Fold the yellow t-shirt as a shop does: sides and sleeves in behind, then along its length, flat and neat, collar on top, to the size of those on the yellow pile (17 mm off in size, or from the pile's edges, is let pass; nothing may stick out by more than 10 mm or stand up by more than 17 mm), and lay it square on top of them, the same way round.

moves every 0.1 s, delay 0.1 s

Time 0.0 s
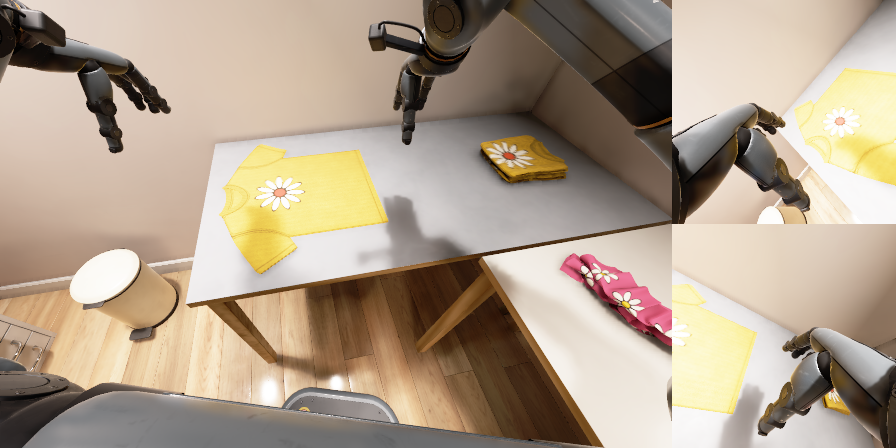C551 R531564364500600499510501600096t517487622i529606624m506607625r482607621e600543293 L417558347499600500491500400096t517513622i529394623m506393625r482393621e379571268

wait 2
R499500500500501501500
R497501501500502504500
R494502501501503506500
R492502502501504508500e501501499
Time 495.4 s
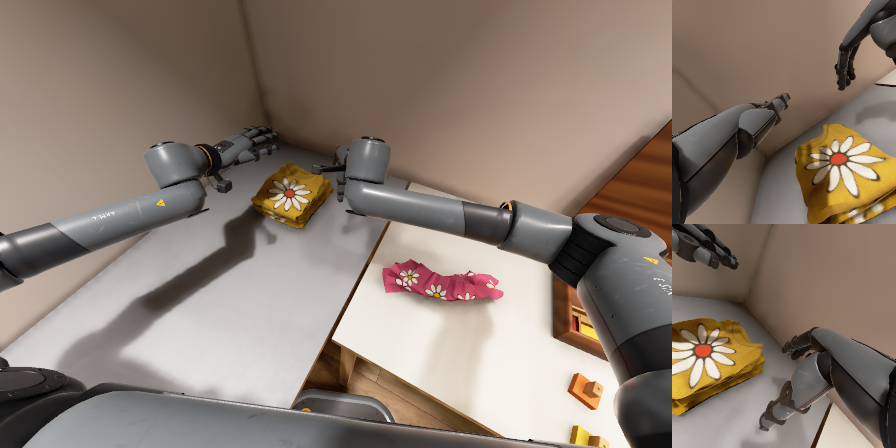C551 R501613377485597519497480598094t516492623i529602625m506602625r482602621e588574296 L448608380519590539460544419029t565401575i533360600m506349603r478357598e378565269

L501512500501500499500t494497499
L502523500503500498500t495497499
L502529500503500498500
L501529500503500499500
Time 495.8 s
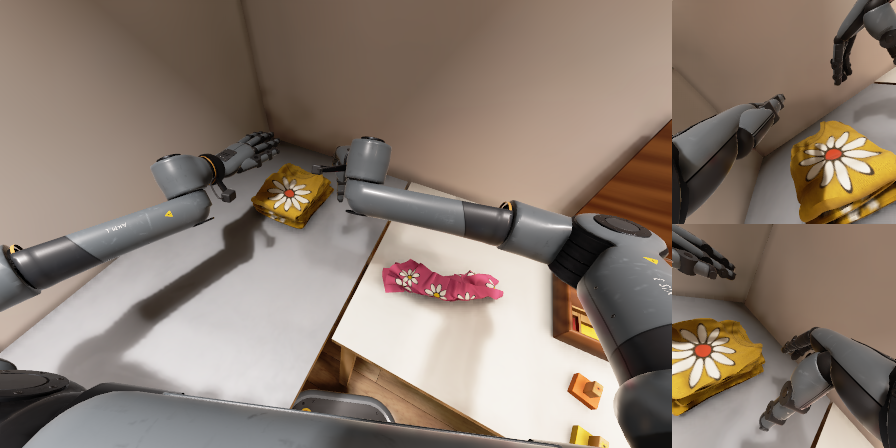C551 R501613377485597519497480598094t516492623i529602625m506602625r482602621e588574297 L449614380521589541461546420027t559397574i533360600m506347602r478356597e379571268

L501527501503500499500
L501525500503500499500
L502524500
L501523500
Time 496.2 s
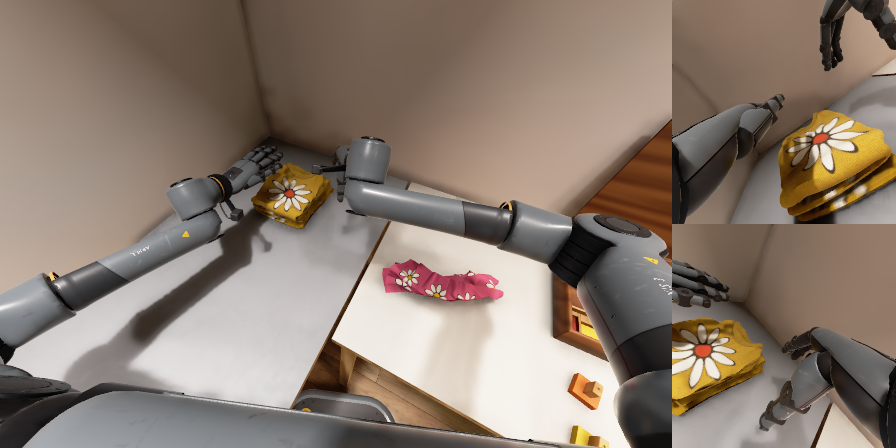C551 R501613377485597519497480598094t516492623i529602625m506602625r482602621e588574297 L450626381522587545462550422026t558397574i533360600m506347602r478356597e383584265

L500522500
L500521500
L500520499
L499519499
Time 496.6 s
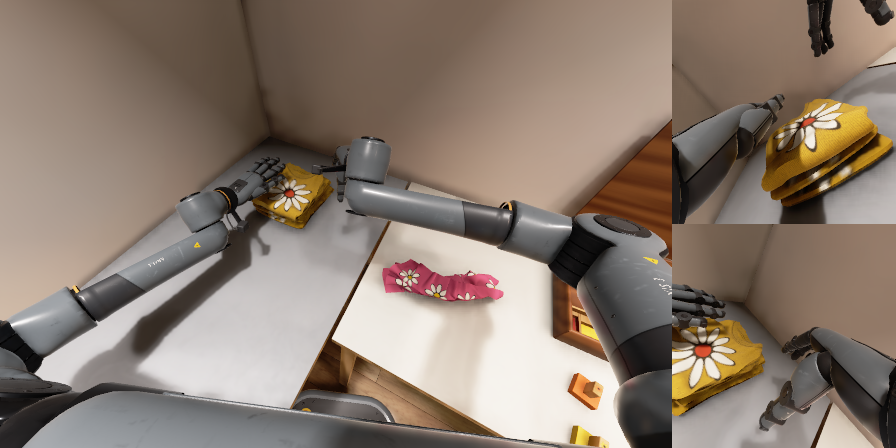C551 R501613377485597519497480598094t516492623i529602625m506602625r482602621e588574296 L450635381522587545461550423026t558397574i533360600m506347602r478356597e387591264

L499517499
L500514499
L500513500
L500512500
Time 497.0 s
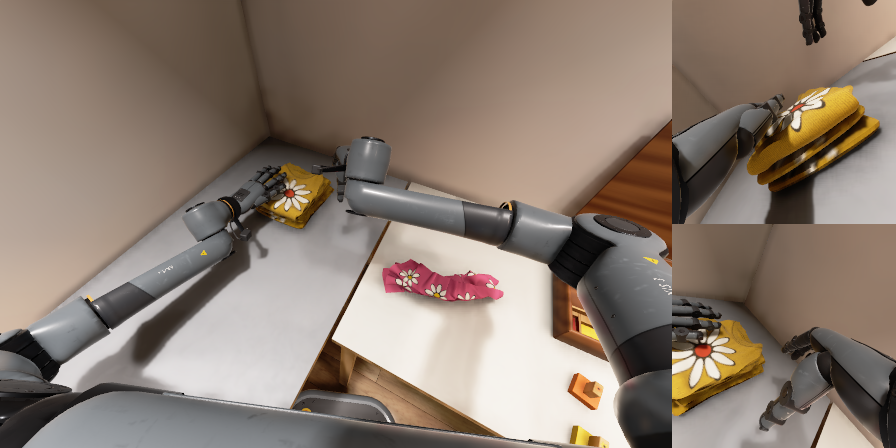C551 R501613377485597519497480598094t516492623i529602625m506602625r482602621e588574297 L450642380522587545461550423026t558397574i533360600m506347602r478356597e390596263

L500511500
L500509500
L500509500
L500508499
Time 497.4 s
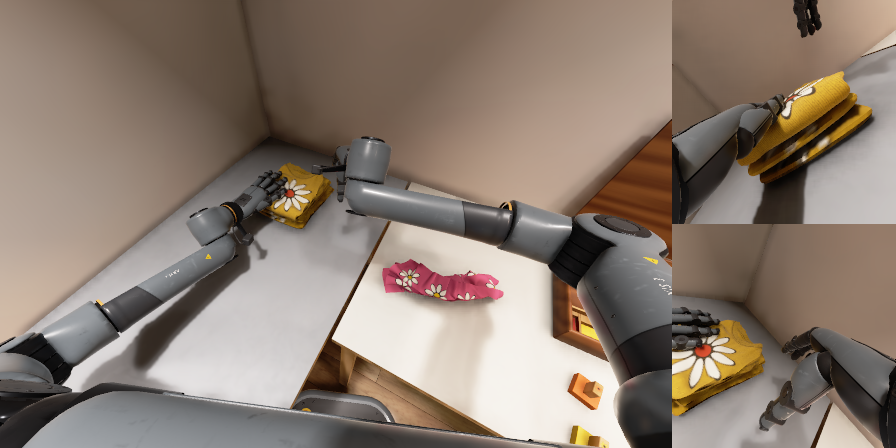C551 R501613377485597519497480598094t516492623i529602625m506602625r482602621e588574296 L449647380522587545461550422026t558397574i533360600m506347602r478356597e392599262

L500507499
L500505500
L500504500
L500504500i500497496
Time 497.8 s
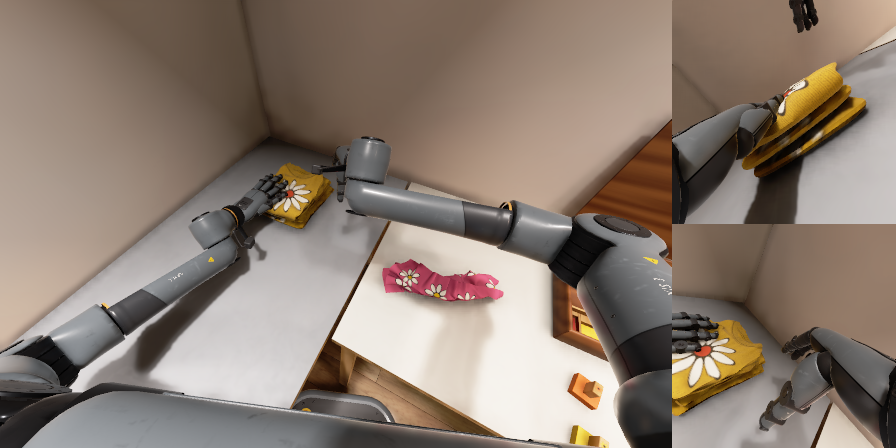C551 R501613377485597519497480598094t516492623i529602625m506602625r482602621e588574297 L450649380522586545461550423026t558397574i533360600m506347601r478356597e394601262

L500504500i500496495
L500504500i501496494
Li501496494
L500502500500500500500
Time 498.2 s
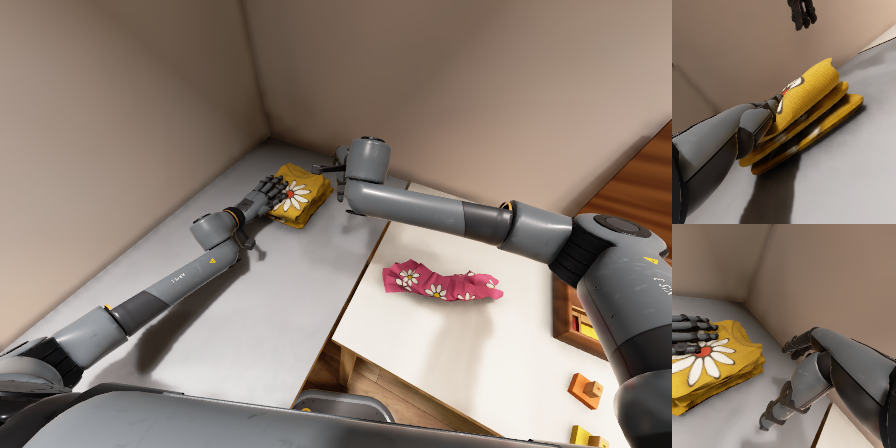C551 R501613377485597519497480598094t516492623i529602625m506602625r482602621e588574297 L450651380522586545462550423027t558397574i533358598m506347601r478356596e394602262

Li500497495
Li500497494
Li500497494r500501501
Li501496492
Li501496491
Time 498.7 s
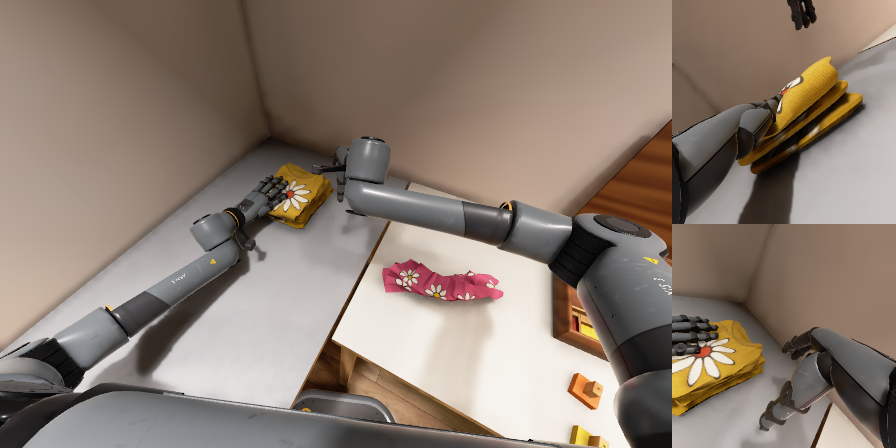C551 R501613377485597519497480598094t516492623i529602625m506602625r482602621e588574297 L450651380523586545462551423028t558397574i533356596m506347601r478356597e395602261

L500502501t500500501i501496492m500500501
L500503501i500501501r500500501
Li499504506
L500502500t499500500i499505508m500502502
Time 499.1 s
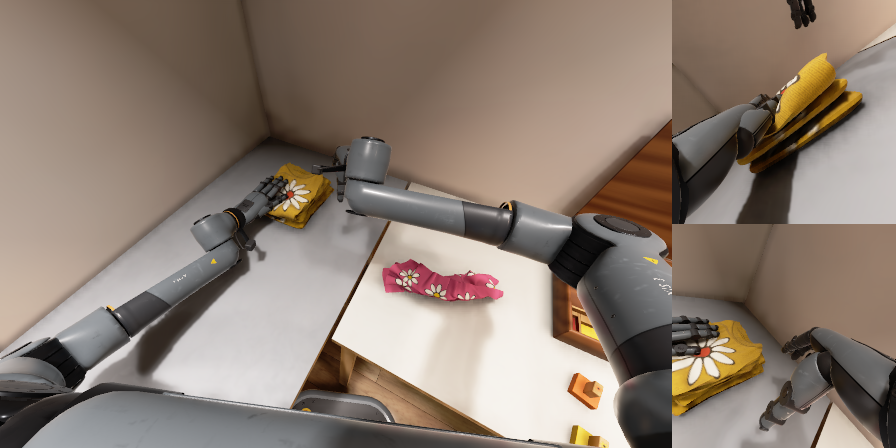C551 R501613377485597519497480598094t516492623i529602625m506602625r482602621e588574297 L450652380523586545462551423031t558397574i534353590m506346601r478355596e395603262

Lr500500501
Lm500501501r500499499
hold
Lt501500500
L500499500r500500499
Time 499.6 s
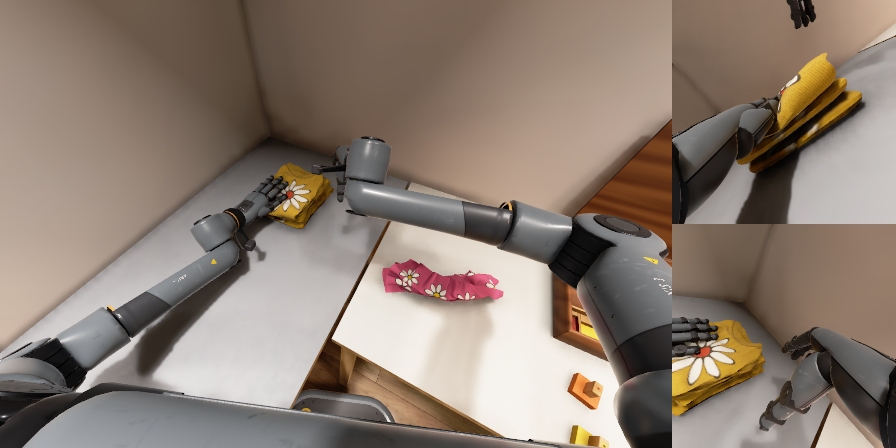C551 R501613377485597519497480598094t516492623i529602625m506602625r482602621e588574297 L449652380523586546462551423029t557397574i533357596m506347601r478354596e395603262

L500495500
L500490500m500502501
L501485500r500499498
L501482501m500500499r500499498
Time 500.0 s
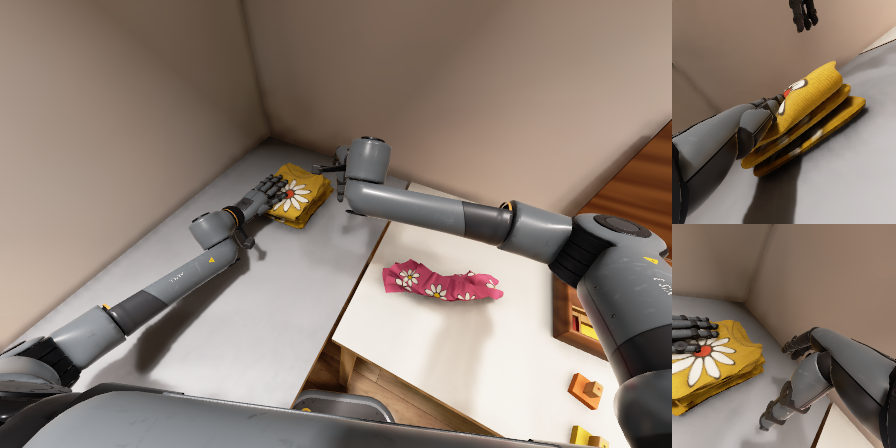C551 R501613377485597519497480598094t516492623i529602625m506602625r482602621e588574296 L449649380522586545462550423028t559397574i533357596m506348603r478357599e394601261

L501480501r500498497
L500481500r500498497
L500482500m500499500
L501484502
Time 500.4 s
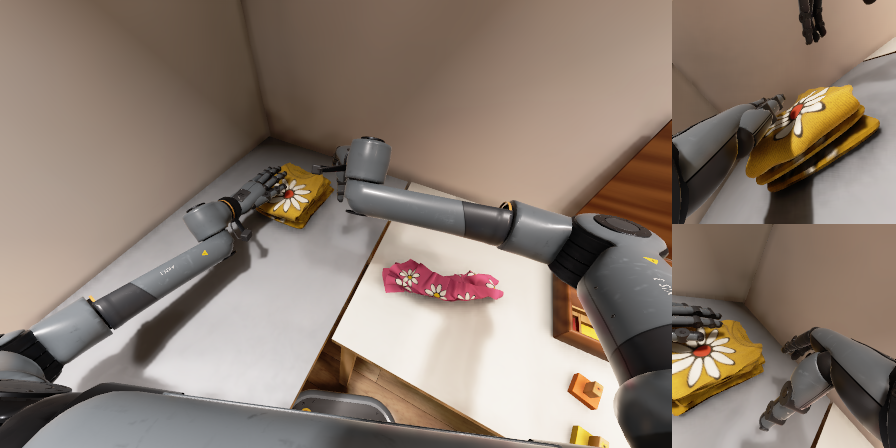C551 R501613377485597519497480598094t516492623i529602625m506602625r482602621e588574297 L450641380522586545462550423028t559397574i533357597m506348601r478358600e390597263

L503486504
L504488507
L504488508r500497497
L505489510
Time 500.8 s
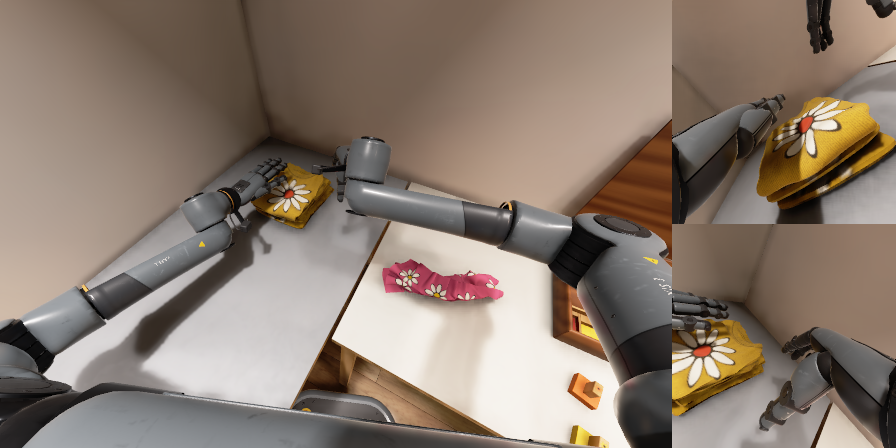C551 R501613377485597519497480598094t516492623i529602625m506602625r482602621e588574297 L451635383522586545462550423028t559397574i533357597m506347602r478358600e389593265

L505489510r500497496
L504493507r500498497
Lr500499499
L500500500r500501500
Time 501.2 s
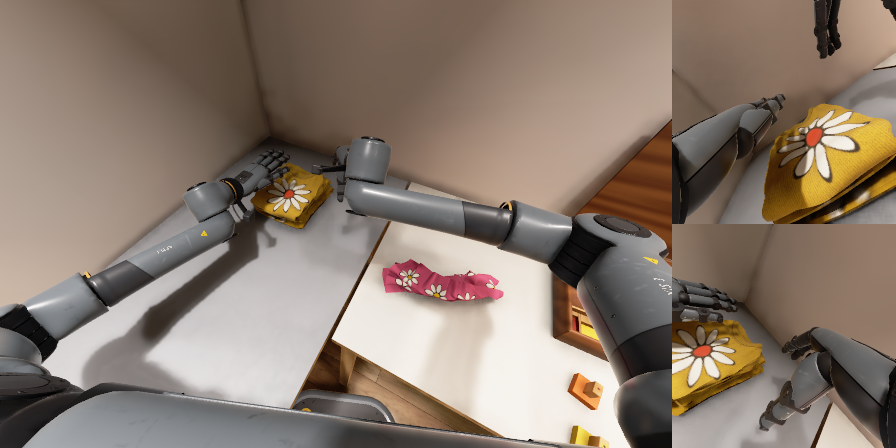C551 R501613377485597519497480598094t516492623i529602625m506602625r482602621e587574296 L453632386522586545462550423028t559397574i533357597m506347602r478355596e389591269

hold
L500500501
L501505504499500499500
L503511508497501499500
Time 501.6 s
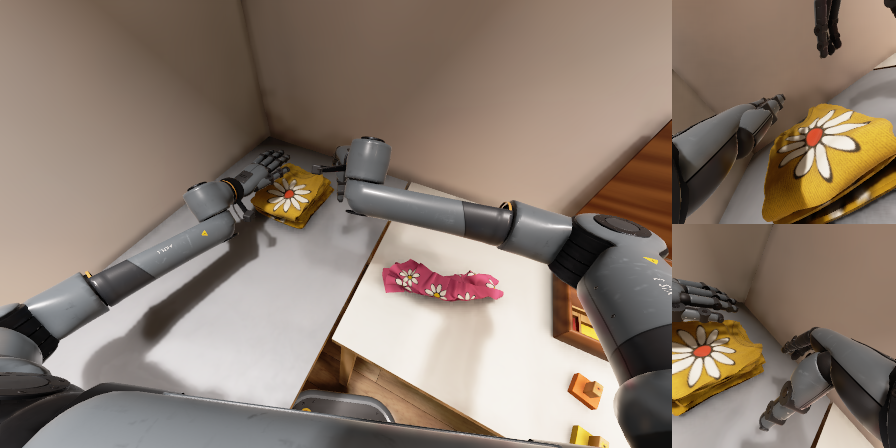C551 R501613377485597519497480598094t516492623i529602625m506602625r482602621e588574297 L453632387523586545462550423028t559397574i533357597m506347602r478356597e389591270

L504513509496502499500
L503514509497501499500
L502513508497501499500
L503512507497501499500
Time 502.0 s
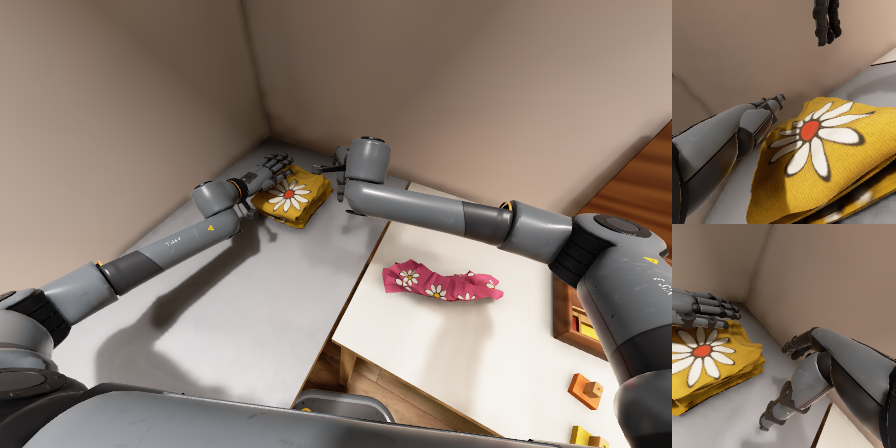C551 R501613377485597519497480598094t516492623i529602625m506602625r482602621e588574296 L454638390525588540461547421028t559397574i533357597m506347602r478356597e391590275

L503510506
L503511504499501499500
L502510503
L501509503
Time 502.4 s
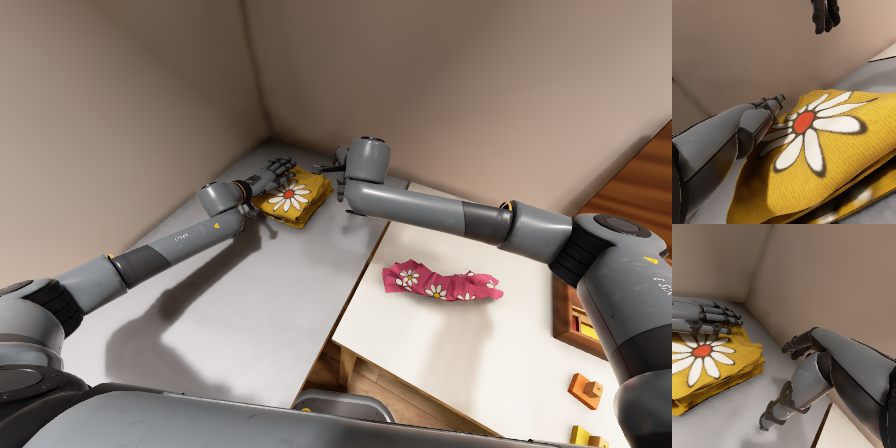C551 R501613377485597519497480598094t516492623i529602625m506602625r482602621e588574296 L455643392527589537460545420028t559397574i533357597m506347602r478356597e393590279

L501509502
L501509502
L501509502
L501508502
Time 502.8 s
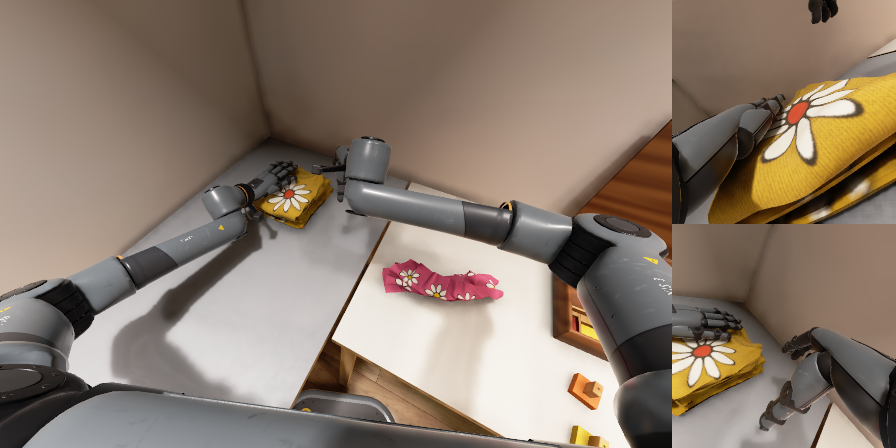C551 R501613377485597519497480598094t516492623i529602625m506602625r482602621e588574296 L456647393527589537460545420028t559397574i533357597m506347602r478356597e395592280

L501507501
L500506501
L500505500
L500505500
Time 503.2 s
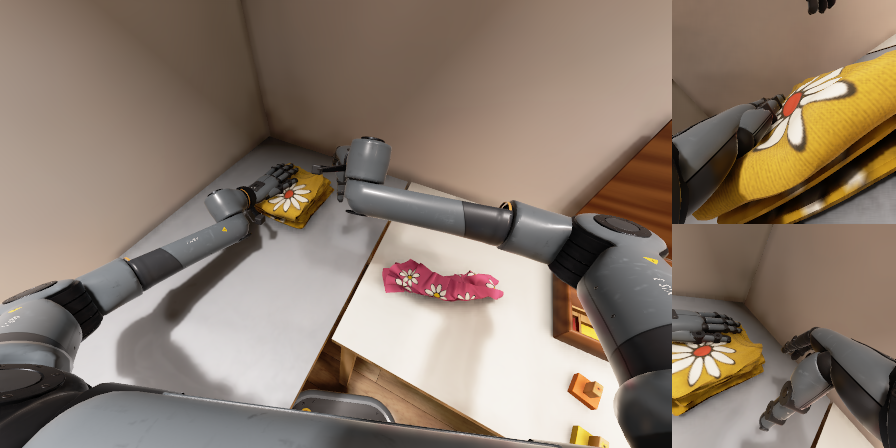C551 R501613377485597519497480598094t516492623i529602625m506602625r482602621e588574297 L456650394527589537460545420028t559397574i533357597m506347602r478356597e397594280

L500505500
L500505501
L500504501
L500503500r500500501
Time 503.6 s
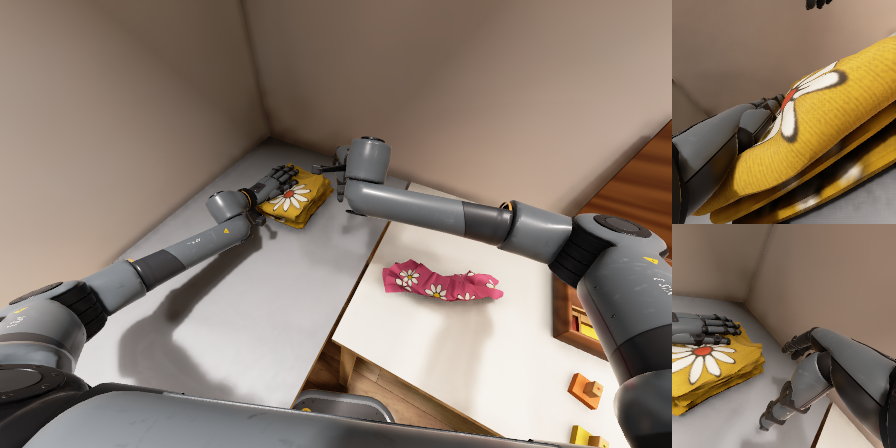C551 R501613377485597519497480598094t516492623i529602625m506602625r482602621e588574297 L456651394527589537460546420028t559397574i533357597m506347602r478356596e398595280

Lt499500499
Lr500500501
hold
hold
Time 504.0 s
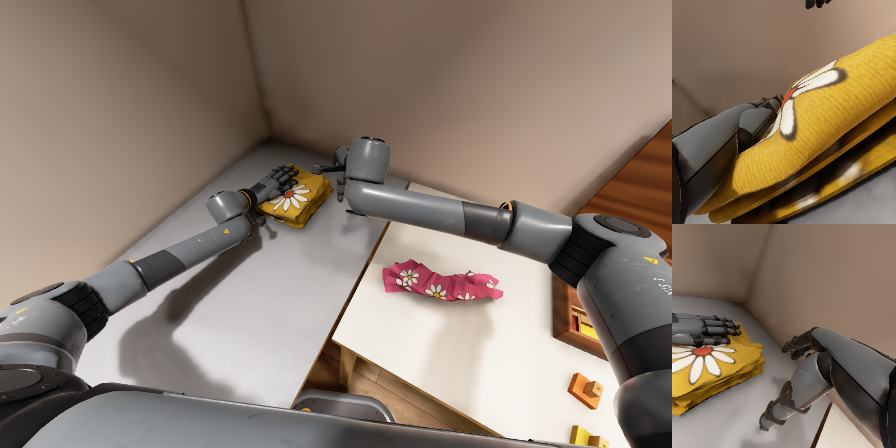C551 R501613377485597519497480598094t516492623i529602625m506602625r482602621e588574297 L456652394527589537460546420028t557397573i533357597m506347601r478355597e398595280

Lt499499500
Lm500501500
Lr500501501
Lt501500501
hold
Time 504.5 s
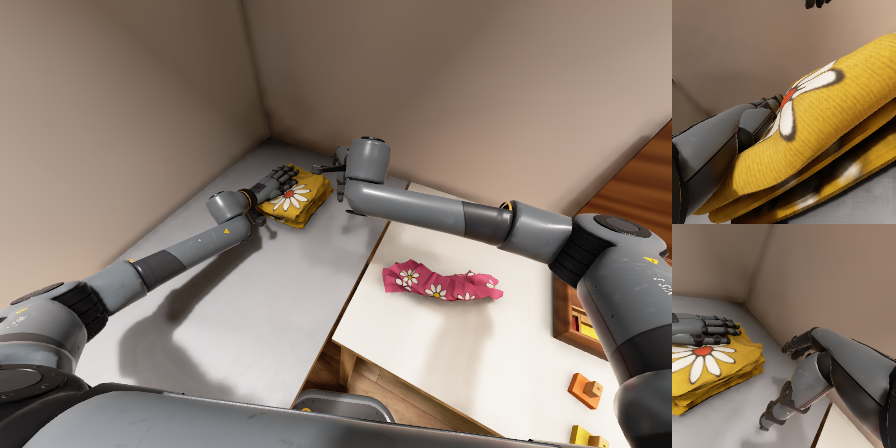C551 R501613377485597519497480598094t516492623i529602625m506602625r482602621e587574297 L456652394527589537460546420027t557396573i533357597m506348601r478356597e398595280

hold
Lt499500501
hold
L500498500
L500492500
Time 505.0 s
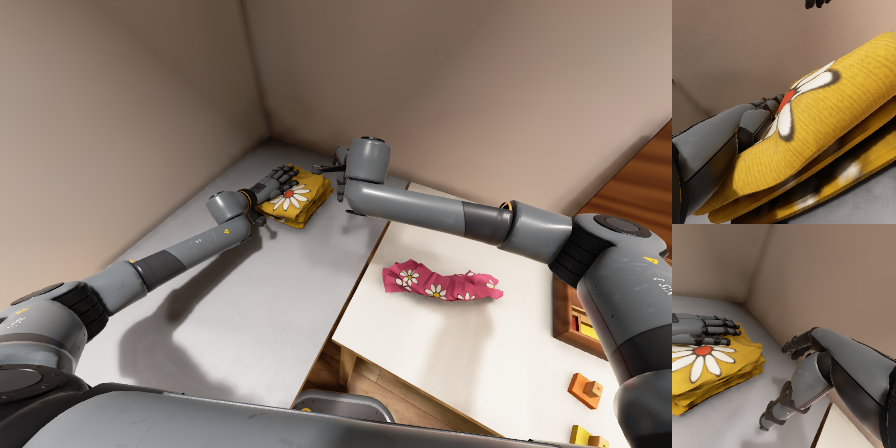C551 R501613377485597519497480598094t516492623i529602625m506602625r482602621e588574297 L456652394527589538460546420028t559397575i533357597m506348601r478356597e398595280

L500488500t501500499
L500487500t500500499
L501487499500499500500m500499500r500500499
L501488499500499501500
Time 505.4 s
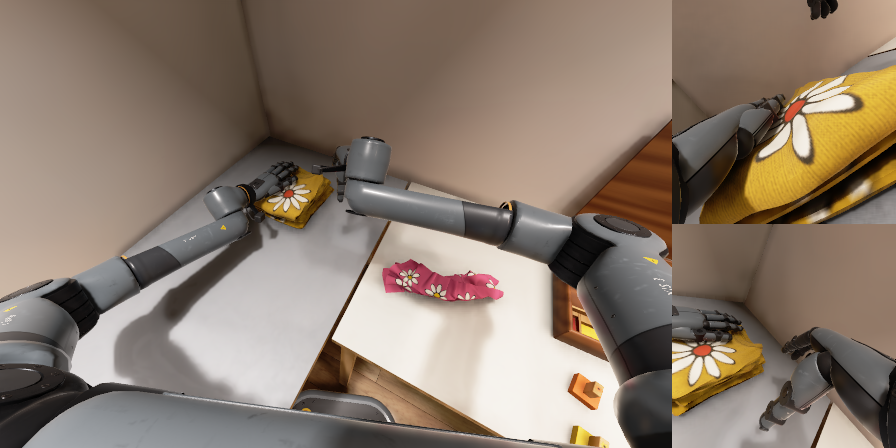C551 R501613377485597519497480598094t516492623i529602625m506602625r482602621e588574296 L456647394527589537461545420028t558397574i533357597m506348601r478356598e396593280

L501489500
L501491500
L503493498
L505493497501500501500
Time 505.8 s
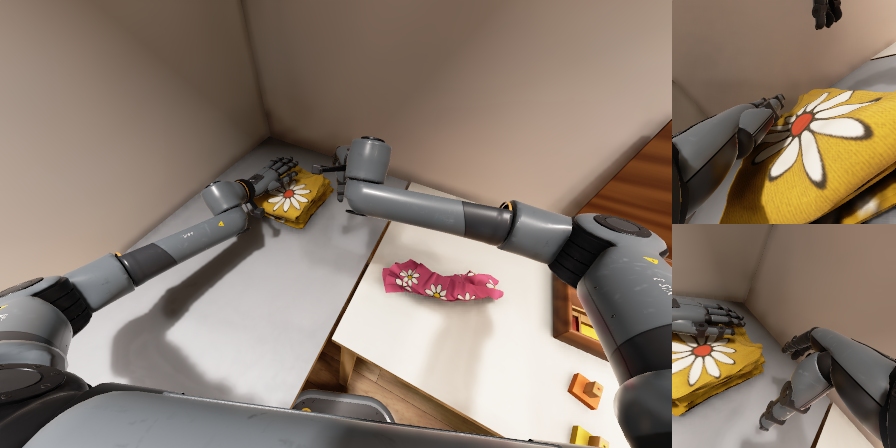C551 R501613377485597519497480598094t516492623i529602625m506602625r482602621e588574296 L457643394526589538461545420029t558397574i533357597m506347601r478356597e395591280

L509494495e500502498
L514495492500499501500e501505497
L516496491500499501500e503508496
L517497491501500501500e505510495
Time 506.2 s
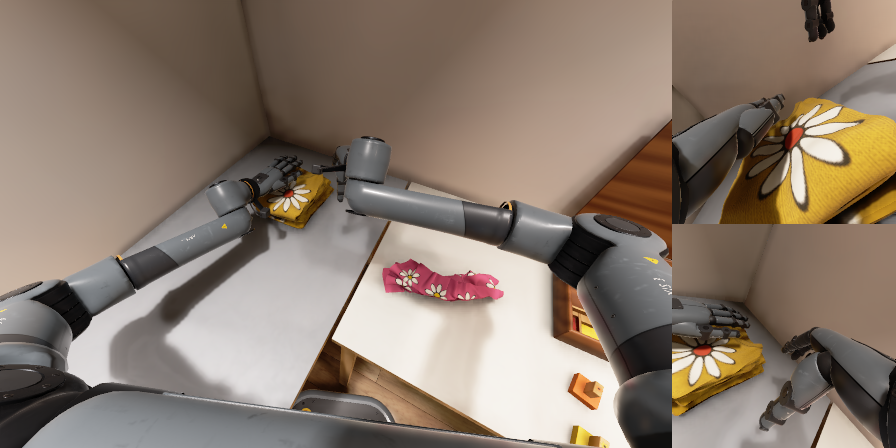C551 R501613377485597519497480598094t516492623i529602625m506602625r482602621e588574297 L461640391524589538461545420029t558397574i533357597m506347601r478356597e395592279

L516499491501500501500e506510496
L514502492500499502500
L514504492500499502500
L513506493499499502500
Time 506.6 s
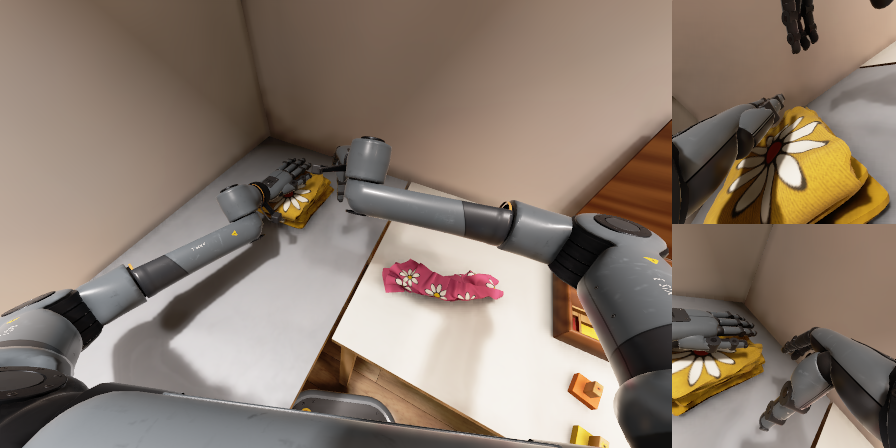C551 R501613377485597519497480598094t516492623i529602625m506602625r482602621e588574297 L467640388521589539461545420029t558397574i533357597m506347601r478356597e397596277

L512507494499500502500
L509506495
L505507497499500501500
L502507499
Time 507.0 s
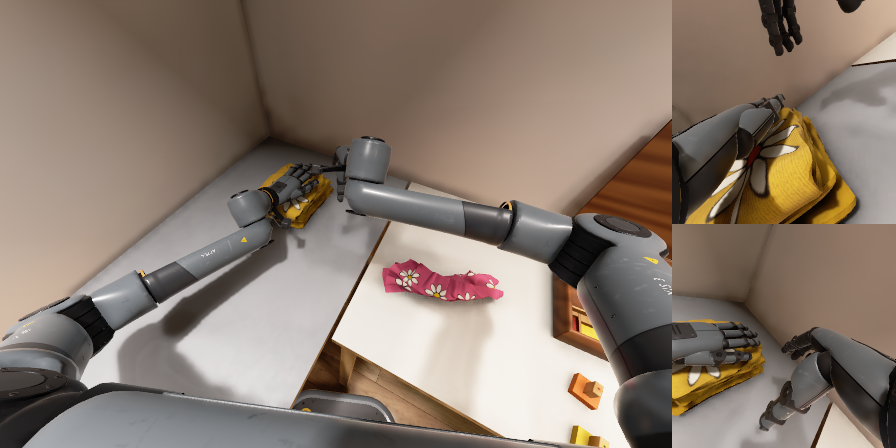C551 R501613377485597519497480598094t516492623i529602625m506602625r482602621e588574296 L472643385519590538460543419029t558397574i533357597m506347601r478356597e400599276

L501507500
L501508501
L501508501
L501508501
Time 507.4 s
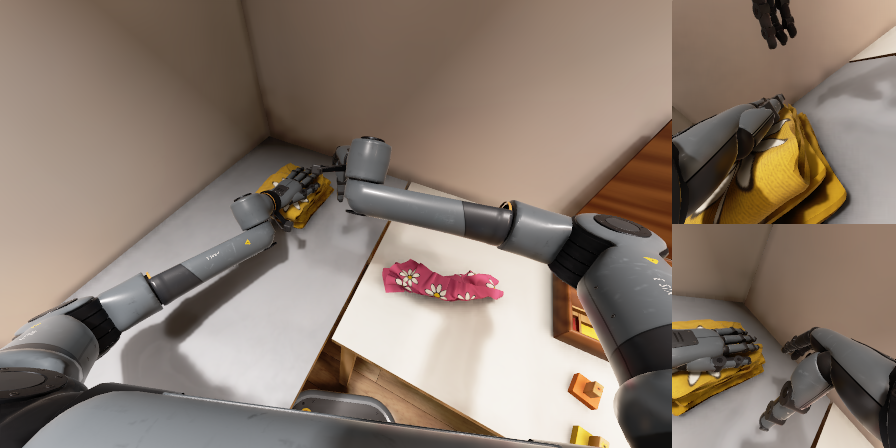C551 R501613377485597519497480598094t516492623i529602625m506602625r482602621e588574297 L472646386519591538460542419029t558397574i533357597m506347601r478356597e402601276

L501507502
L501506501
L500505501
L499505501
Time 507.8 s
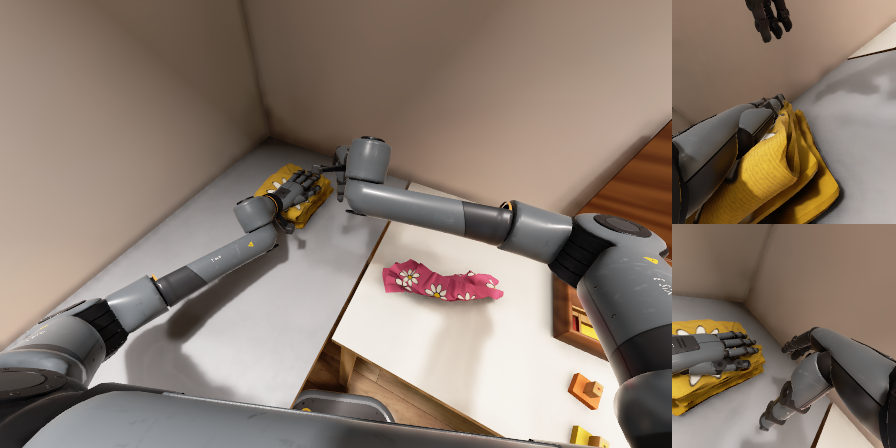C551 R501613377485597519497480598094t516492623i529602625m506602625r482602621e588574296 L473649386519591538460542419029t558397574i533357597m506347601r478356597e403603276

L500504500499500500500
L501504500
L501504501t499499500
hold
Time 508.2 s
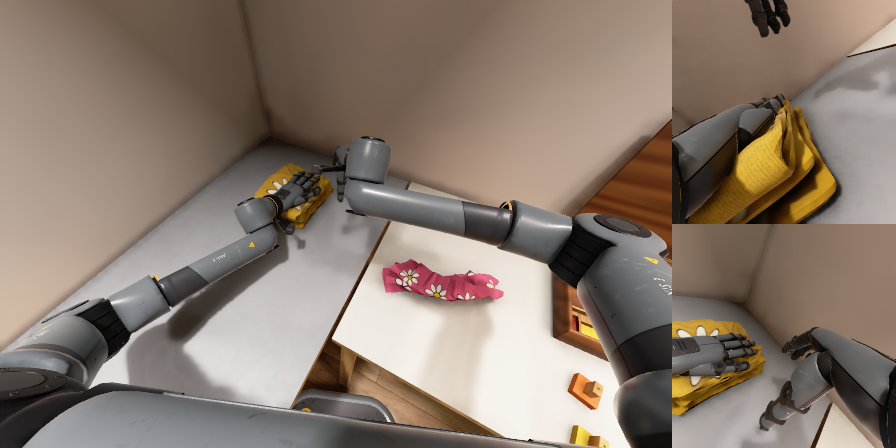C551 R501613377485597519497480598094t516492623i529602625m506602625r482602621e588574297 L473651387519591537460542418029t558397574i533357596m506346601r478356597e404603277

L500502500m500501501
hold
Lt500500501
hold
Lt501501501
hold
Lt499500500i500501501
